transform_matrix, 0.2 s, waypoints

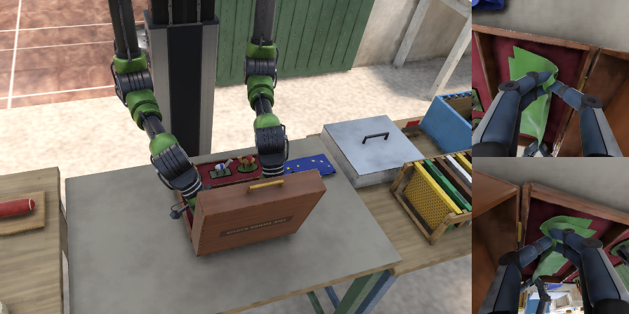R 539 -81 47, -13 27 -95, -93 -37 3, 0, tips 0 -5 142, 12 7 144, -12 6 144. L 538 104 46, -13 0 -99, 99 5 -13, 0, tips 0 4 142, 12 -7 145, -12 -7 144. Base. Camera 1184 -293 985, -65 28 -71, 32 94 9
right matrix: 0.348 -0.928 -0.133 0.539 -0.889 -0.372 0.266 -0.081 -0.296 0.026 -0.955 0.047; gripper: 0.000; thumb: 0.000 -0.005 0.142; index: 0.012 0.007 0.144; middle: -0.012 0.006 0.144
left matrix: -0.052 0.990 -0.134 0.538 0.999 0.052 -0.001 0.104 0.006 -0.134 -0.991 0.046; gripper: 0.000; thumb: 0.000 0.004 0.142; index: 0.012 -0.007 0.145; middle: -0.012 -0.007 0.144
base: 0.000 0.000 0.000

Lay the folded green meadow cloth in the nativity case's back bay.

right matrix: 0.343 -0.932 -0.112 0.545 -0.895 -0.361 0.262 -0.082 -0.285 0.010 -0.958 0.038; thumb: 0.000 0.010 0.134; index: 0.012 -0.005 0.139; middle: -0.012 -0.006 0.138
left matrix: -0.052 0.993 -0.108 0.543 0.999 0.052 0.003 0.104 0.009 -0.107 -0.994 0.035; thumb: 0.000 -0.009 0.134; index: 0.012 0.006 0.139; middle: -0.012 0.005 0.139
